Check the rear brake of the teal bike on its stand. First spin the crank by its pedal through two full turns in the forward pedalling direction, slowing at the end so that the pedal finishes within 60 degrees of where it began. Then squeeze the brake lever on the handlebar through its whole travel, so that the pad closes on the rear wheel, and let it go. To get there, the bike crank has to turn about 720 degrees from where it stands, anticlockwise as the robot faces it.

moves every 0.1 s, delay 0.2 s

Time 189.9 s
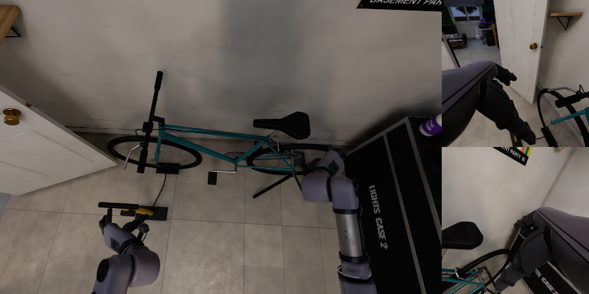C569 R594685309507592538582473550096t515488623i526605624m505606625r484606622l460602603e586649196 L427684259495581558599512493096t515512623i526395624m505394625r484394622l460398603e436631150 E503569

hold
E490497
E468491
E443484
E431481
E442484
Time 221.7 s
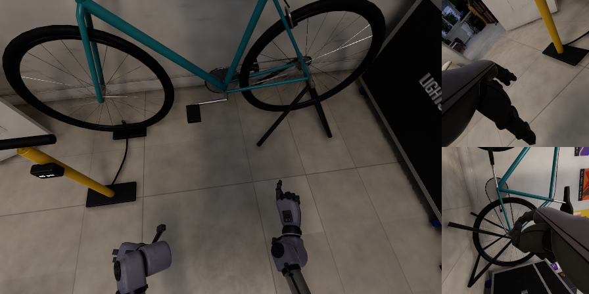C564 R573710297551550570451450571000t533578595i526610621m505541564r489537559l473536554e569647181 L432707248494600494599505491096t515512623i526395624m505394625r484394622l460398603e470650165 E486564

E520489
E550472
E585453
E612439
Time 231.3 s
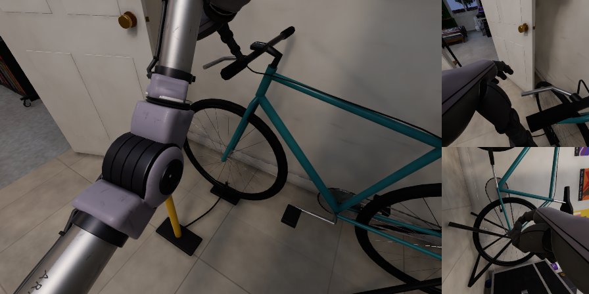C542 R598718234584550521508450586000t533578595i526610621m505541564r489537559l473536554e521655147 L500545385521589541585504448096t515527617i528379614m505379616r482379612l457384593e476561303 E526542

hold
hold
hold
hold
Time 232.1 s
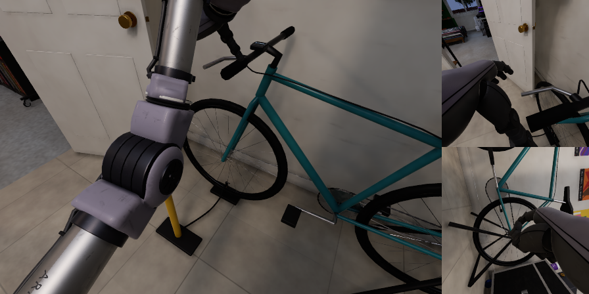C542 R598718234584550521508450586000t533578595i526610621m505541564r489537559l473536554e521655147 L500545385521589541585504448096t515527617i528379614m505379616r482379612l457384593e476561303 E526542

L508514513t500497501i500503503m500505504r500505503l501504503
L511520517t500492502i499507505r501505504l502507506
L511520516t500489505i499510507m500506504r501506504l501505504
L509519515i499506504m500506504r500505503l501504504
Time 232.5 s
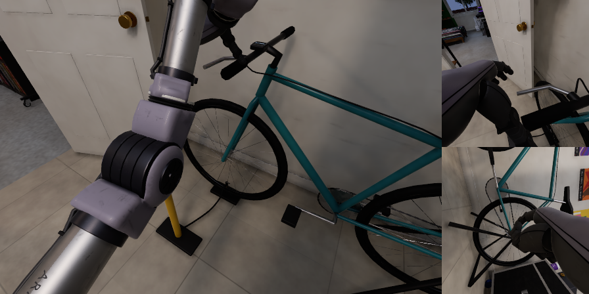C542 R598718234584550521508450586000t533578595i526610621m505541564r489537559l473536554e521655147 L503550389520589540585504448096t515525617i527382617m505382619r483383615l458388596e476559303 E526542

L507516512t500503498i499505503m500506503r501505503l501504503
L506516511t500505497i499506503m500506503r500505503l501505503
L505515509t500503498i499506503m500506503r500504503l501505503
L503509505t500497501i499505502m500505502r500505503l501504503
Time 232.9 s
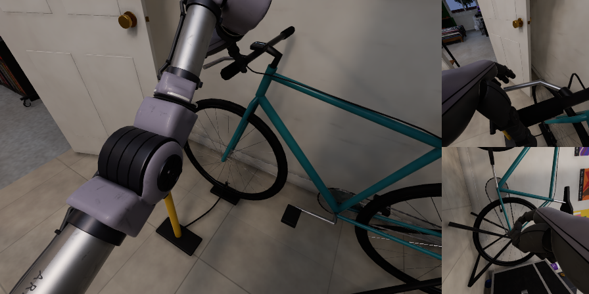C542 R598718234584550521508450586000t533578595i526610621m505541564r489537559l473536554e521655147 L506557395520589540585504448096t515521618i526390622m505389623r483389619l459394600e477557302 E526542

L501503502t500496502i500504502m500505501r501505502l501503502
Lt500496502m500505500r501506501l501503502
L500500500t500495503i500502501m500506500r500505500l501503502
Lt500495503i500504501m500506501r500505500l500501501
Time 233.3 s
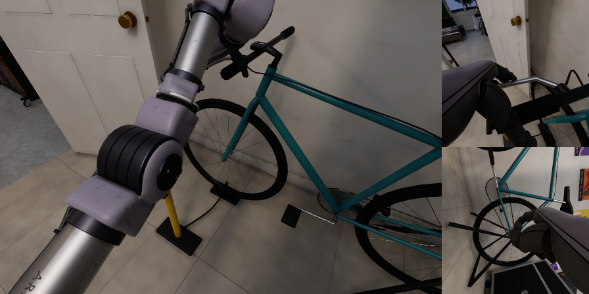C542 R598718234584550521508450586000t533578595i526610621m505541564r489537559l473536554e521655147 L507560396521589541585504448096t515518620i526396625m505396625r484395622l460399603e477557302 E526542

Lt500495502i500505500m500506500r500499500l500501501
L501500499t500494502i500501500m500505500l501503501
Lt500495502i500498500m500505500r500498500l501503502
L502500499t500495501m500499500l500499500
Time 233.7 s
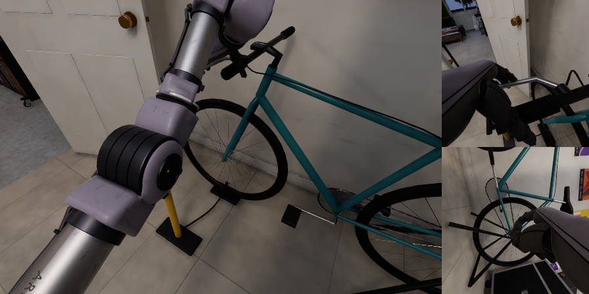C542 R598718234584550521508450586000t533578595i526610621m505541564r489537559l473536554e521655147 L507560396521589541585504448096t515512623i525399625m505403625r484396622l461401605e477557302 E526542

L502500499t500493501
L502500499t500496501i500503501m500502500r500501500l500499500
L502500499t500482504i499512503m500508500r500503501l501503501
Lt501465504i498521504m500514500r500506501l501505502
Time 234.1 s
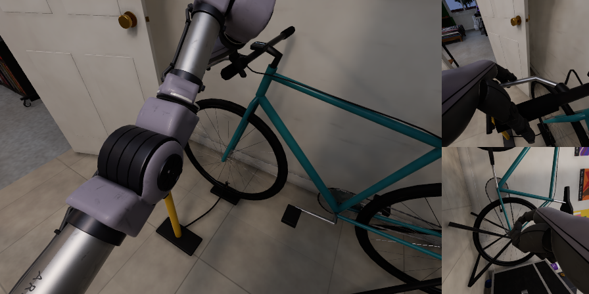C542 R598718234584550521508450586000t533578595i526610621m505541564r489537559l473536554e521655147 L507559396521589541585504448096t515509623i526396625m505401625r484395621l461401605e477557302 E526542

L502500500t501453500i498527503m500516499r500507501l501505502
L500501500t502457498i498524502
L498500502500500500500t502463495i498524499m500510499r500505500l501503502
L496500503t501467493i498524498m500507499r500504500l501504502
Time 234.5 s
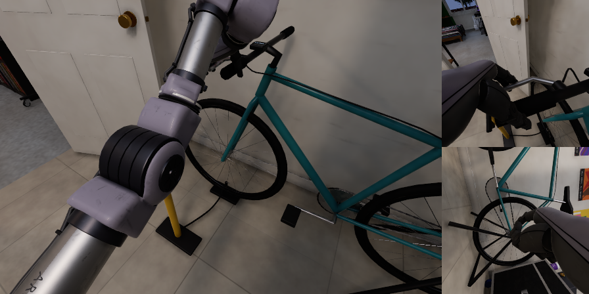C542 R599718233584550521508450586000t533578595i526610621m505541564r489537559l473536554e521655147 L509559395521589541585504448061t516488627i525408628m505416624r485402622l462407607e477557302 E526542

L497499503t501468492i499524497m500506499r500504500l501505502
L499498502t501467492i499522498m500503500r500504500l501504501
L500498501i499520498r500504500
L501497500t501464489i498525496m500506500r500504500l501503500
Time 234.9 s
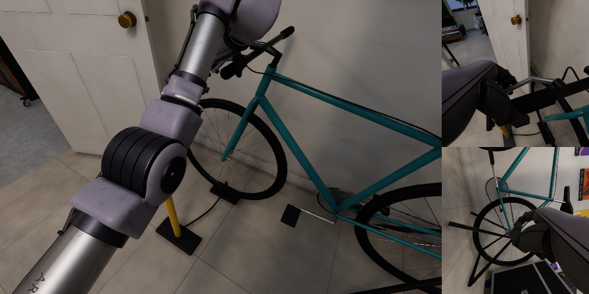C542 R599718234584550521508450586000t533578595i526610621m505541564r489537559l473536554e521655147 L509560394520589541586504448052t516486626i524413626m505423624r485407622l463412609e478557302 E526542

L502497499i498528495m500507499r500504500l501506500
L503497499t502462486i497534493m500513498r500505499l502509500
L504496498i497534493m500510499r500505499l502510500
L505495498i497534493m500506499r500506499l502507500
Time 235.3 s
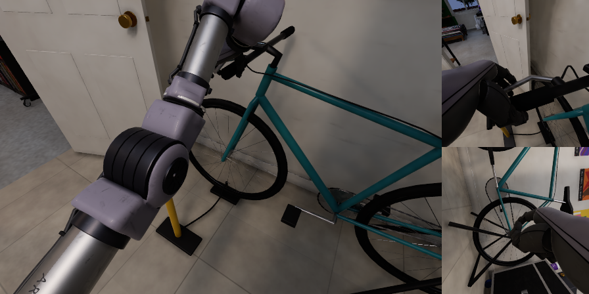C542 R598718234584550521508450586000t533578595i526610621m505541564r489537559l473536554e521655147 L510561394520589541586504449044t516480625i524414625m505429624r486413622l465419610e479557301 E526542

L506495497t501465487m500504499r500506500
L508494496m500505499r500506500
L509494495t500466487r500506500
L510494494t500467488r500506499
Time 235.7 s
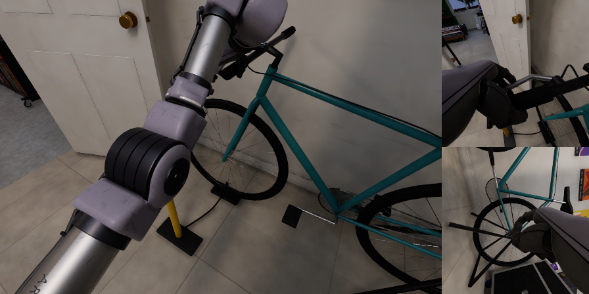C542 R598718234584550521508450586000t533578595i526610621m505541564r489537559l473536554e521655147 L511561393520589541586504450042t517478624i524412625m505429624r486420621l466426610e480557301 E526542

L512494493t503466487i497532496m500509497r500506499
L513494492t503466487r500505500
L514494492r500504500
Li497534495r500504500
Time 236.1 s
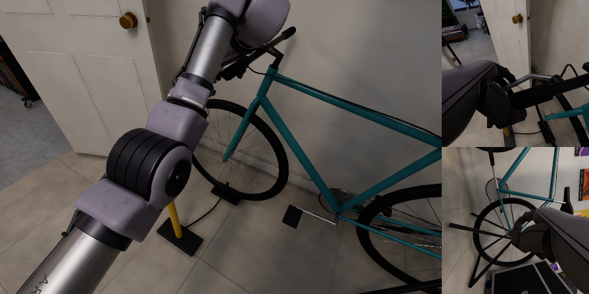C542 R598718234584551521508450586000t533578595i526610621m505541564r489537559l473536554e522655147 L512561392520589541586504450042t516475623i525409625m505426625r487427621l466426610e481558300 E526542

Lr500504500
hold
Lr500502500
Li497535496r500501500
Lr500501500
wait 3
L510493495t501481494i498522500m500507499r500501500
L507493497t500497499i500504500m500501500r500501500
L504494499t500501500i500499500m500499500r500499500l500499500
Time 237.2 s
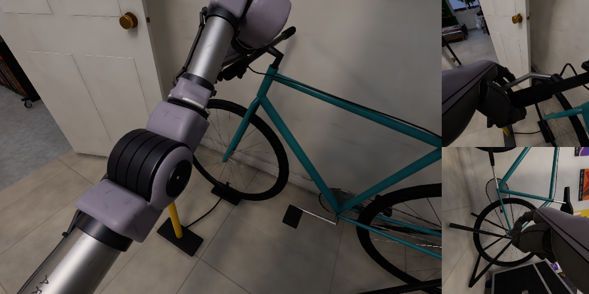C542 R598718234584551521508450586000t533578595i526610621m505541564r489537559l473536554e522655147 L512561392520589540586504450042t517474623i525408625m505425625r487428621l466426610e481557300 E526542

L501494501
L498494503i500502501r500500499l500498500
L496495504t501499500i500502501m500502500r500501500
L495495504t501500499i500499500m500500499r500499500l499496500
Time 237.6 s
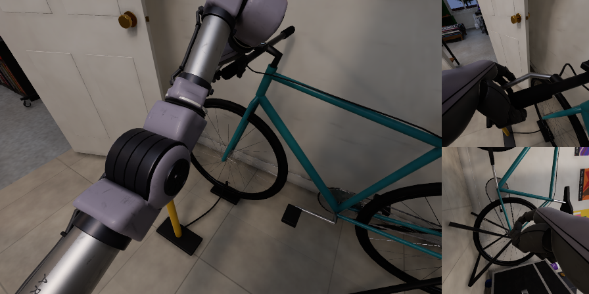C542 R598718234584550521508450586000t533578595i526610621m505541564r489537559l473536554e521655147 L511561393521589540585503448051t516478624i525403624m505420625r487424622l466425610e479558301 E526542

L493495505t501506499i500496500m500495499r499491500l499493500
L492496506t501513499i501492500m500490499r499488500l498490500
L490495504t501515500i501492500m500486500r499485500l498490500
L490487497t502515500i501492498m500485500r499484498l498491498
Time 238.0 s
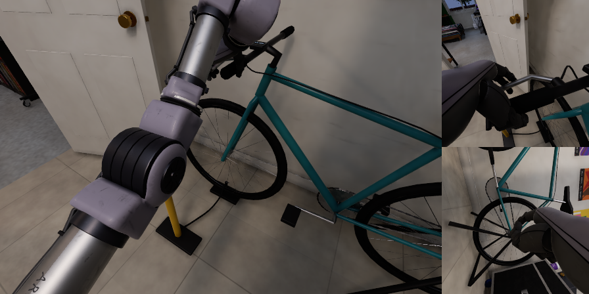C542 R599718234584550521508450586000t533578595i526610621m505541564r489537559l473536554e521655147 L509560395521589540585503447066t514490624i525401625m505416625r486417622l465419610e477557302 E526542

L490480489t501515499i501492496m500484499r498483498l498490497
L489475480504499501500t501514497i501488493m500485498r498483497l498490496
L487477474507498503500t500508498i501487492m500487498r499488499
L484479469510498504500t499504498i501487491m500494499r500495499l497488494
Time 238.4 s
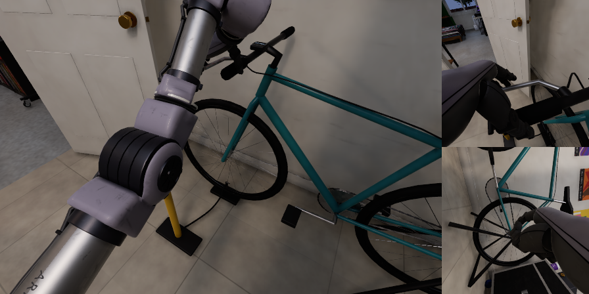C542 R598718234584550521508450586000t533578595i526610621m505541564r489537559l473536554e521655147 L505554393521589541585504448096t516511623i526393624m505396624r484395620l463409608e477561303 E526542

L480479465512497505500t499504498i501489491m500497498r500498499l497488493
L479482465513497505500t499507496i501489490m500496496r500497497l498491494
L482486469511497504500t500510495i501489490m500493494r499493494l498491493
L488492479507498503500t500509496m500493494r499493494
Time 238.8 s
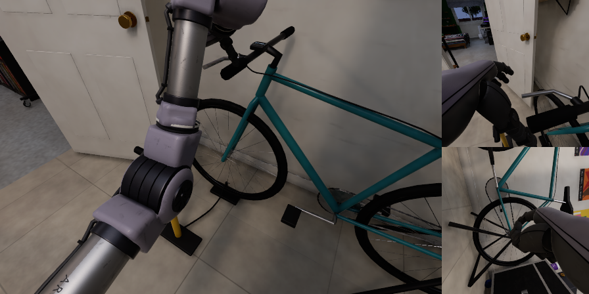C542 R599718234584550521508450586000t533578595i526610621m505541564r489537559l473536554e521655147 L497544380515582556586517452096t515518620i528377613m505387622r483387618l460395601e481578302 E526542

L495497491503499502500
Li500499499
Li500501501l499496497
L500500500i500502502
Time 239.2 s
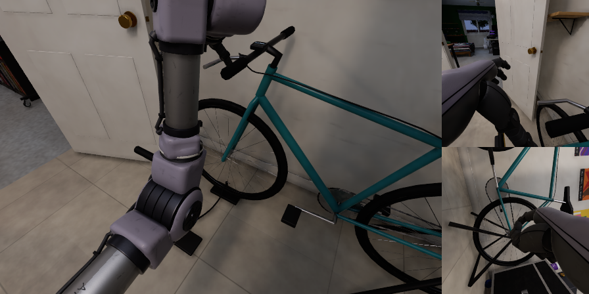C542 R598718234584550521508450586000t533578595i526610621m505541564r489537559l473536554e521655147 L493541374512576563586524455096t515528616i529368605m505379616r482379612l459390598e483583301 E526542

Li500503502
Li500503502l499496497
Li500503502
Li500503503
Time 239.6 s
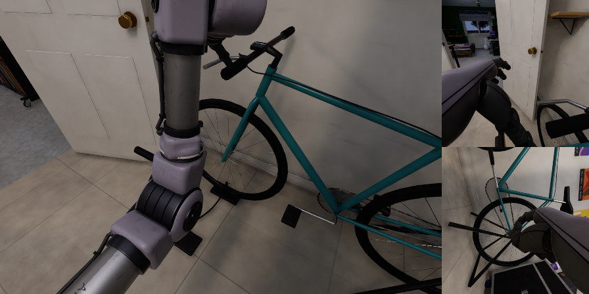C542 R598718234584550521508450586000t533578595i526610621m505541564r489537559l473536554e521655147 L493541374511577563586524455096t515528616i529371607m505379615r482379612l458386595e483583301 E526542

Li500503503
Li500503503
Li500503502
Li500503502
Li500503502
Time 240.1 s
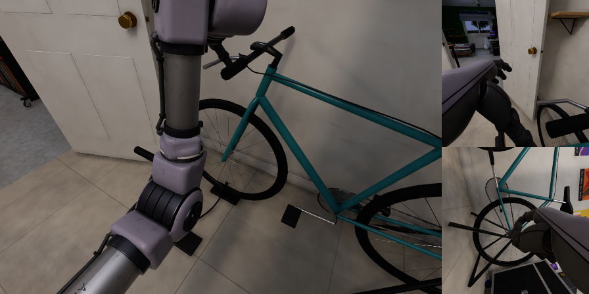C542 R598718234584550521508450586000t533578595i526610621m505541564r489537559l473536554e521655147 L493541374511577563586524455096t515528616i528375611m505379615r482379612l458386594e483583301 E526542

Li500503503
hold
Li500502502
hold
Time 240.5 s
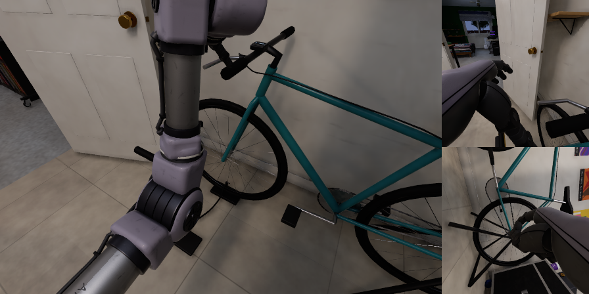C542 R598718234584550521508450586000t533578595i526610621m505541564r489537559l473536554e521655147 L493541374511577563586524455096t515528616i528378614m505379615r482379612l457385594e483583301 E526542

done
